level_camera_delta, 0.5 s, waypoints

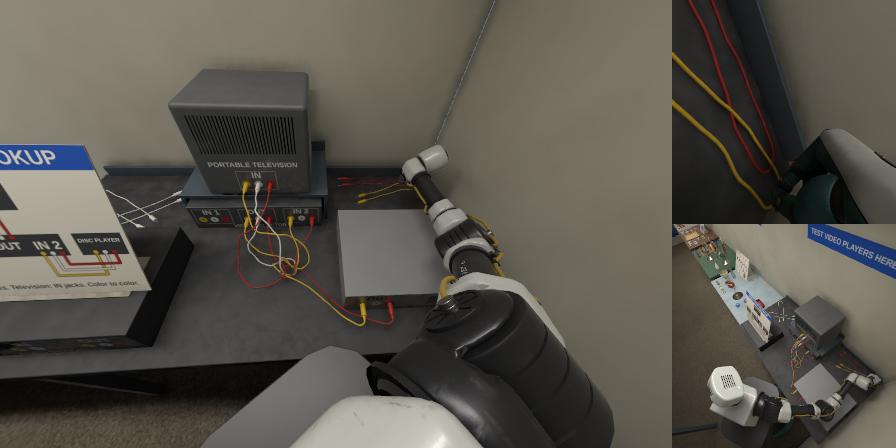R 363 544 712, 49 86 15, -29 -1 96, 0, tips 14 44 123, 17 50 125, 7 44 63, -10 41 57, -22 41 51. Base. Head -38 45. Camera 582, 4 76 65, 100 -5 0

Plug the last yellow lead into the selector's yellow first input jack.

R497492498499500502500t503514494i503484493m500501499r499502499l500501500 B500500500
